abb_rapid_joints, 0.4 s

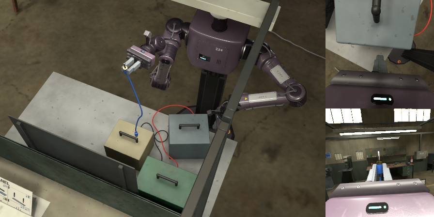R joints 74 -5 -11 100 54 -63 -46, 624 -238 858, 95 -21 21, -21 -98 0, 17. L joints 97 52 -119 130 -55 -13 95, 353 125 188, 9 -22 -97, -92 -38 0, 0. Torso joints 871. Base. Camera 1442 221 2046, -50 -19 -85, -36 93 0
T_ROB_R: MoveAbsJ [73.5,-4.8,-11.1,100.2,54.4,-63.3,-46.0], vmax, fine, tool0;
T_ROB_R: g_MoveTo 16.6;
T_ROB_L: MoveAbsJ [97.0,51.6,-118.5,130.0,-55.0,-12.8,94.7], vmax, fine, tool0;
T_ROB_L: g_MoveTo 0.0;
Set_torso [871.1];
Set_base [0.0,0.0,0.0];

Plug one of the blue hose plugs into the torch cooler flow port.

T_ROB_R: MoveAbsJ [72.6,-4.9,-11.1,101.0,54.4,-63.1,-46.0], vmax, fine, tool0;
T_ROB_R: g_MoveTo 0.2;
T_ROB_L: MoveAbsJ [96.7,51.2,-117.6,119.2,-54.2,-6.5,86.5], vmax, fine, tool0;
T_ROB_L: g_MoveTo 0.1;
Set_torso [875.9];
Set_base [0.0,-0.2,0.0];
